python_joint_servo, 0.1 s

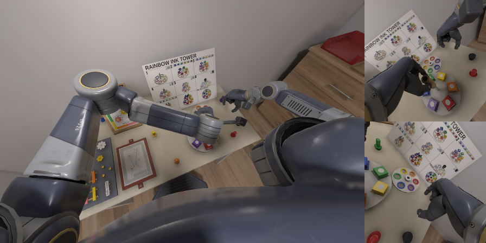R joints 94 80 -107 101 91 -40 -23, 422 -377 110, 0 0 -100, 91 42 0, 30, tips 15 15 124, 15 78 125, 6 43 74, -10 40 66, -21 39 59. L joints -19 86 -102 96 43 -81 115, 330 -208 163, 0 -20 -98, -97 23 -5, 10, tips 15 -28 124, 15 -62 126, 7 -45 63, -10 -43 56, -22 -42 51. Torso joints 612. Base. Head -15 60. Camera 97 -20 656, 48 -13 -87, -26 -96 0
right.servo_j([1.649, 1.404, -1.865, 1.764, 1.589, -0.700, -0.405])
right.gripper.move(0.030)
right.move_thumb(0.015, 0.015, 0.124)
right.move_index(0.015, 0.078, 0.125)
right.move_middle(0.006, 0.043, 0.074)
right.move_ring(-0.010, 0.040, 0.066)
right.move_little(-0.021, 0.039, 0.059)
left.servo_j([-0.339, 1.503, -1.781, 1.680, 0.748, -1.420, 2.002])
left.gripper.move(0.010)
left.move_thumb(0.015, -0.028, 0.124)
left.move_index(0.015, -0.062, 0.126)
left.move_middle(0.007, -0.045, 0.063)
left.move_ring(-0.010, -0.043, 0.056)
left.move_little(-0.022, -0.042, 0.051)
torso.move(0.612)
base.move(0.000, 0.000, 0.000)
head.move(-0.268, 1.047)

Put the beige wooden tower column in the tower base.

left.servo_j([-0.341, 1.495, -1.787, 1.678, 0.739, -1.418, 2.008])
left.gripper.move(0.000)
left.move_thumb(0.016, -0.043, 0.121)
left.move_index(0.017, -0.048, 0.121)
left.move_middle(0.007, -0.045, 0.062)
left.move_ring(-0.011, -0.044, 0.055)
left.move_little(-0.021, -0.041, 0.051)
head.move(-0.267, 1.046)
